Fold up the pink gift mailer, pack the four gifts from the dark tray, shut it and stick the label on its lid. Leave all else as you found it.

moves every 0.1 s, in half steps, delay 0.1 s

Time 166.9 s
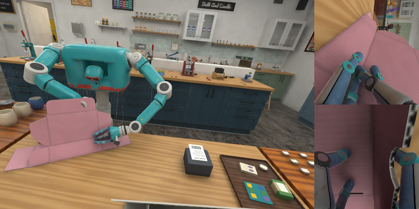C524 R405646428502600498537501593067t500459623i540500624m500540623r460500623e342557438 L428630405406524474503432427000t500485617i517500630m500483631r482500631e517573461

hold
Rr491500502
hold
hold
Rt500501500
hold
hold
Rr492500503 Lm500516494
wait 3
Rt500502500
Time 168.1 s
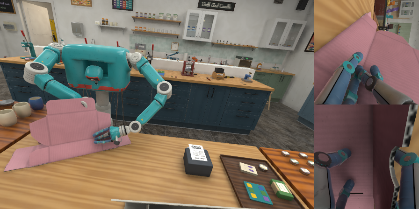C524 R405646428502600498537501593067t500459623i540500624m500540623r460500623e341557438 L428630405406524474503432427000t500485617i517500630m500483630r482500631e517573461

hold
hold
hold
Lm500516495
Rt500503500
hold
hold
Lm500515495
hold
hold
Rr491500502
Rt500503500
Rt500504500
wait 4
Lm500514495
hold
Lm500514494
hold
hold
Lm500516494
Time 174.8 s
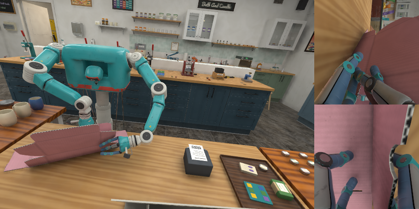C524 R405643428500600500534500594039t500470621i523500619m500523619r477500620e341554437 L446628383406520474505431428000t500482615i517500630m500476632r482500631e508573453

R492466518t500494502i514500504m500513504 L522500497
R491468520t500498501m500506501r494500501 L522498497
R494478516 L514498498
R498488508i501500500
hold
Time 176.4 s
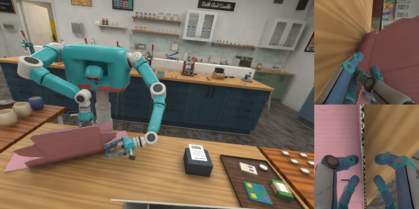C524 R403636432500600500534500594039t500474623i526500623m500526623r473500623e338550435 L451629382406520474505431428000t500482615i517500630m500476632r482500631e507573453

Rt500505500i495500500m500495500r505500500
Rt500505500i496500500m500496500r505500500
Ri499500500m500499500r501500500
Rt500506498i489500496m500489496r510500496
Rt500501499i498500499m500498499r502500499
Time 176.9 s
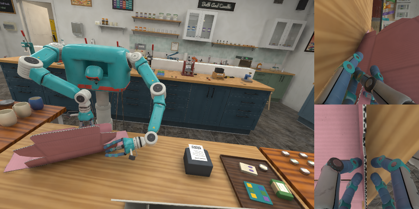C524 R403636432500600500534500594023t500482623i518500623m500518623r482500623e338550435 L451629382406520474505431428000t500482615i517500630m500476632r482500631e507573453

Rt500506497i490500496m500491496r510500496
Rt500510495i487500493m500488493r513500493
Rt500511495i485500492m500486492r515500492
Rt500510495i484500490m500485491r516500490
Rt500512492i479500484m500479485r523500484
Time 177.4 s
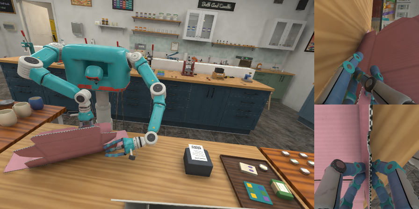C524 R403636432500600500534500594005t500491619i508500619m500509619r490500620e338550435 L451629382406520474505431428000t500482615i517500630m500476632r482500631e507573453

hold
Rt500511493i480500485
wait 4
L500494502
hold
hold
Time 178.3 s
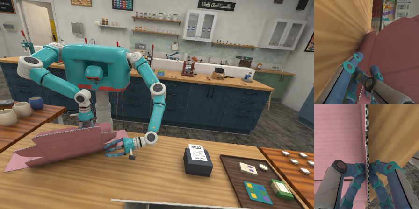C524 R403636432500600500534500594003t500492619i507500619m500508619r491500619e338550435 L451629382406520474505431428000t500482615i517500630m500476632r482500631e507573453

hold
R504496510500506500500
R508496518500512500500
R511496522500514500500
R509496522500514500500
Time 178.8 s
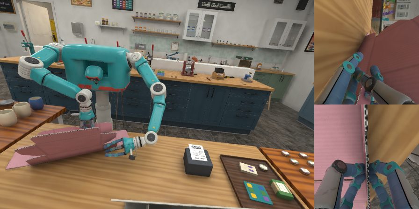C524 R404636434501600500541500591003t500492619i507500619m500508619r491500619e339550436 L451629382406520474505431428000t500482615i517500630m500476632r482500631e507573453

R509496522500514502500
R509496522500514502500i481501486r522501483e514494502
R509496522500514500500
R508496520500514500500
R508496520500516500500
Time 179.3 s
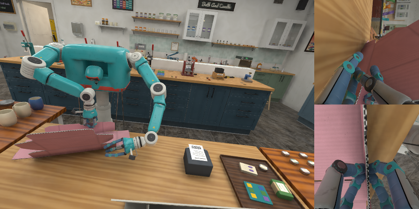C524 R407636440500600500552500585003t500492619i507500619m500508619r491500619e342550436 L451629382406520474505431428000t500482615i517500630m500476632r482500631e507573453

R508496520500516500500
R508498520500514500500i481501486m499480486r522501483
R508498520500514500500i481501486m499480486r522501483
R508498518500514500500t500510494i481501486m499480486r522501483
R508496518500514500500i481501486m499480486r522501483
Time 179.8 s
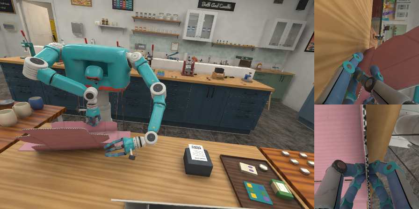C524 R409636444501600500564500577003t500491619i507500619m500508619r491500619e344551437 L451629382406520474505431428000t500482615i517500630m500476632r482500631e507573453

R508496518500516500500i481502486m499480486r523501483
R510496518500516500500i481502486m499480485r523502482
R510496520500514500500i481502486m499480485r523502482
R508498518500514502500i481502486m499480485r523502482
R504498512i481502486m499480485r523502482
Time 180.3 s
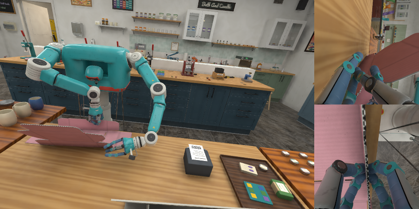C524 R411636449500600500574500568003t500491619i507500619m500508619r491500619e347552438 L451629382406520474505431428000t500482615i517500630m500476632r482500631e507573453

R502496506500504500500i481502486m499480485r523502482
R500496502i481502486m499480485r523502482
Ri481502486m499480485r523502482
Ri481502486m499480485r523502482 B499500500
Ri481502486m499480485r523502482 B491500500
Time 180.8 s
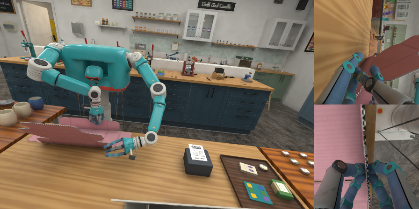C524 R412636449500600500575500567003t500491619i507500619m500508619r491500619e347552438 L451629382406520474505431428000t500482615i517500630m500476632r482500631e507573453

Ri481502486m499480485r523502482 B478500500
Ri481502486m499480485r523502482 B470500500
Ri481502486m499480485r523502482 L500492510 B471500501
Ri481502486m499480485r523502482 B483500501
Ri481502486m499480485r523502482
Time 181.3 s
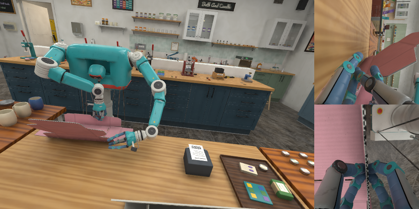C524 R412636463500600499575501567003t500491619i507500619m500508619r491500619e348552450 L451628395406520474505431428000t500482615i517500630m500476632r482500631e508573465

Ri481502486m499480485r523502482
Ri481502486m499480485r523502482
Ri482502487m499480486r523502482
Ri482503487m499480486r523502482
Ri482503487m499480486r523502482
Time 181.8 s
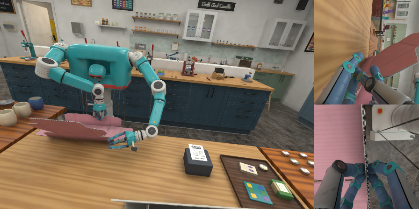C524 R412636462500600500575500566003t500491619i507500619m500508619r491500619e348552450 L451629395406520474505431428000t500482615i517500630m500476632r482500631e508573465

Ri482503487m498480485r523502482
Ri482503487m498480485r523503482
Ri482503487m498480485r523503482
Ri482503487m498480485r523503482
Ri482503487m498480485r523503482
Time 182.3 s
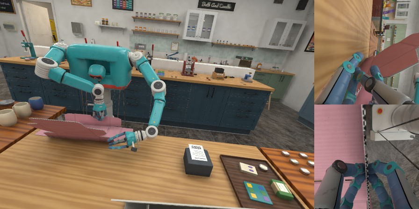C524 R412636462500600500575500566003t500491619i507500619m500508619r491500619e348552450 L451629394406520474505431428000t500482615i517500630m500476632r482500631e508573465

Ri482503487m498480485r523503482
Ri482503487m498480485r523503482
R500498502i482503487m498480485r523503481
Ri482503487m498480485r523503481
Ri482503487m498480485r523503481
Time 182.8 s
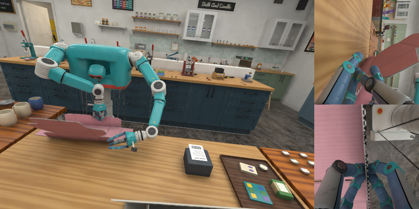C524 R412636462500600500575500567003t500491619i507500619m500508619r491500619e348552450 L451629394406520474505431428000t500482615i517500630m500476632r482500631e508573465

Ri482503487m498480485r523503481
Ri482503487m498480485r523503481
Ri482503487m498480485r523503481
Ri482503487m498480485r523503481
Ri482503487m498480485r523503481
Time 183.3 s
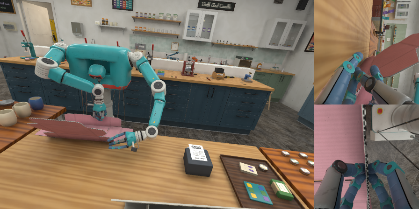C524 R412636462500600500575500567003t500491619i507500619m500508619r491500619e348552450 L451629394406520474505431428000t500482615i517500630m500476632r482500631e508573465

Ri482503487m498479484r524503481
Ri482503487m498479484r524503481
Ri482503487m498479484r524503481
Rt500509494i482503487m498479484r524503480
Ri482503487m498479484r524503480
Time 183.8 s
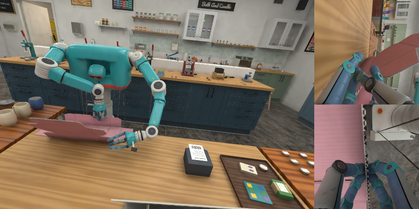C524 R412636462500600500575500567003t500491619i507500619m500508619r491500619e348552450 L451629394406520474505431428000t500482615i517500630m500476632r482500631e508573465

Ri482503487m498479484r524503480
Ri482503487m498479484r524503480
Ri482503487m498479484r524503480
Ri482504487m498479484r524503480
Ri482504487m498479484r524503480
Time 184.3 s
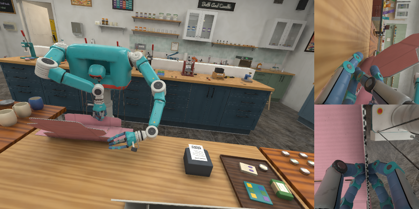C524 R412636462500600500575500567003t500491619i507500619m500508619r491500619e348552450 L451629394406520474505431428000t500482615i517500630m500476632r482500631e508573465

Ri482504487m498479484r524503480
Ri482504487m498479484r524503480
Ri483504488m498479484r524503480
Ri483504488m498479484r524503480
Ri483504488m498479484r524503480
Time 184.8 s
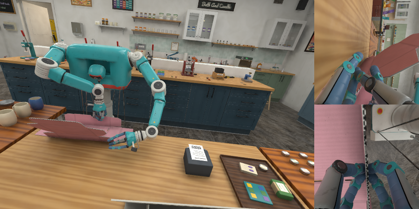C524 R412636462500600500575500567003t500491619i507500619m500508619r491500619e348552450 L451629394406520474505431428000t500482615i517500630m500476632r482500631e508573465

Ri483504488m498479484r524503480
Ri483504488m498479484r524503480
Ri483504488m498479484r524503480
Rt499509495i483504488m498479484r524503480
Ri483504488m498479484r524503480
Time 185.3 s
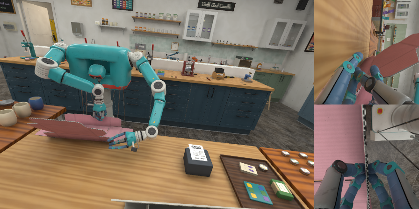C524 R412636462500600500575500567003t500491619i507500619m500508619r491500619e348552450 L451629394406520474505431428000t500482615i517500630m500476632r482500631e508573465

Ri483504488m498479484r524503480
Ri483504488m498479484r524503480
Ri483504488m498479484r524503479
Ri483504488m498479484r524504479
Ri483504488m498479484r524504479
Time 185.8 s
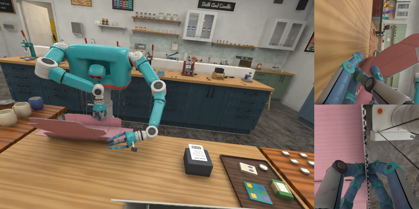C524 R412636462500600500575500567003t500491619i507500619m500508619r491500619e348552450 L451629394406520474505431428000t500482615i517500630m500476632r482500631e508573465

Ri483504488m498479484r524504479
Ri483504488m498479484r525504479
Ri483504488m498479484r525504479
Ri483504488m498480484r524504479
Ri483504489m498480485r524504480
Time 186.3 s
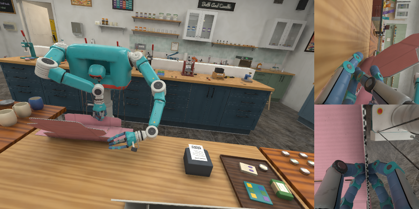C524 R412636462500600500575500567003t500491619i507500619m500508619r491500619e348552450 L451629394406520474505431428000t500482615i517500630m500476632r482500631e508573465

Ri483504488m498479484r525504479
Ri483504488m498479484r525504479
Ri483504489m498480485r525504479
Ri483504489m498480485r525504479
Rt499508495i483504489m498480485r525504479
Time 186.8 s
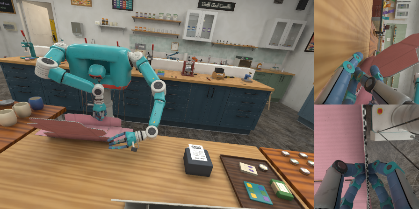C524 R412636462500600500575500567003t500491619i507500619m500508619r491500619e348552450 L451629394406520474505431428000t500482615i517500630m500476632r482500631e508573465

Ri483504488m498479484r525504479
Ri483504488m498479484r525504479
Ri483504489m498480485r525504479
Ri485502490m498481487r523502482
Rt500503498i493502496m499491495r511502493 L498498502500508500500
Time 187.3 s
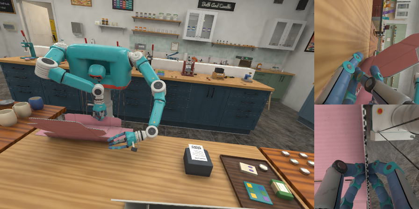C524 R412636462500600500575500567003t500491619i507500619m500508619r491500619e348552450 L451629394406520474505431428000t500482615i517500630m500476632r482500631e508573465

Rt500499500i501500500m500501500r499500500 L498502502500518500500
Rt500498500i502500500m500502500r498500500 L498502502500520500500
Rt500497500i503500500m500503500r497500500 L498502504500520500500
Rt500499500i500500499m500500499r499500500 L498502504500518500500
Rt500498500i502500500m500502500r497500500 L496498506500512500500e410528484
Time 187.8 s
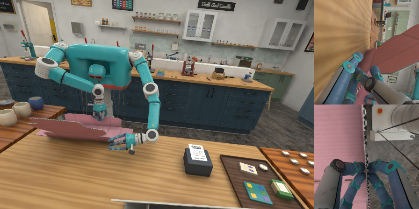C524 R412636462500600500575500567009t500488619i510500619m500510619r489500620e348552450 L451630395403520490493431428000t500482615i517500630m500476632r482500631e490579459

Rt500485502i517500502m500516502r486500502 Le446516493
Rt500472503i530500503m500529503r477500503
Rt500477503i524500503m500525503
Rt500489501i514500502m500514502r486500502
L500496502
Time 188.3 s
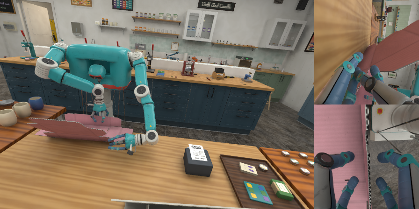C524 R412636462500600500575500567059t500463623i535500623m500536622r467500623e348552450 L450630396402520492492431428000t500482615i517500630m500476632r482500631e483581458

hold
Rr498500500
hold
hold
Le482508498
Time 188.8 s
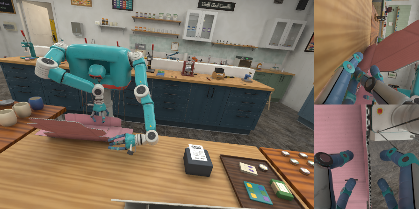C524 R412636462500600500575500567059t500464623i536500623m500537623r464500623e348552450 L450630396402520492492431428000t500482615i517500630m500476632r482500631e483581459

Le480510498
L500496500e492506498
Le500500498
R500496502
hold
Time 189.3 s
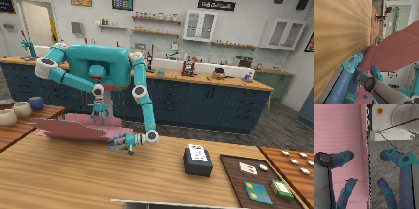C524 R412636462500600500575500567059t500464623i536500623m500537623r464500623e348552450 L451630396402520492492431428000t500482615i517500630m500476632r482500631e480582458

hold
hold
hold
L500498502
L502500502
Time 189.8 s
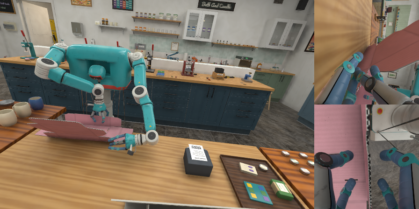C524 R412636462500600500575500567059t500464623i536500623m500537623r464500623e347552450 L451630396402520492492431428000t500482615i517500630m500476632r482500631e480582458

L506500502e540490503
L510500502e532494503
L510498504e532492505
L508496508500498500500e550484509
L508494512e560480513
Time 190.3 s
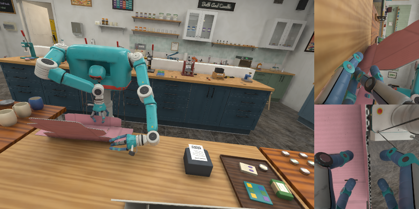C524 R412636462500600500575500567059t500464623i536500623m500537623r464500623e347552450 L453631396402520491492431428000t500482615i517500630m500476632r482500631e491580460

L508492516
L504490518
L502488518
L502488518
L502490516
